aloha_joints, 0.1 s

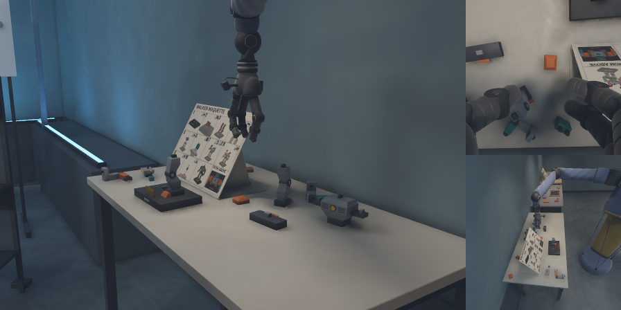R joints 98 66 -111 88 -77 4 75, 730 -633 223, -1 1 -100, 80 59 0, 55, tips 0 -39 176, 15 38 178, -15 38 178. Torso joints 859. Base. Camera -554 -810 437, 96 16 -21, 17 -99 0
[1.707, 1.157, -1.938, 1.537, -1.337, 0.070, 1.311, 0.36, 0.000, -0.039, 0.176, 0.015, 0.038, 0.178, -0.015, 0.038, 0.178, 0.859, 0.000, 0.000, 0.000]

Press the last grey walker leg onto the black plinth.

[1.742, 1.161, -1.994, 1.507, -1.313, 0.084, 1.438, 0.36, 0.000, -0.040, 0.176, 0.015, 0.038, 0.178, -0.015, 0.038, 0.178, 0.859, 0.000, 0.000, 0.000]
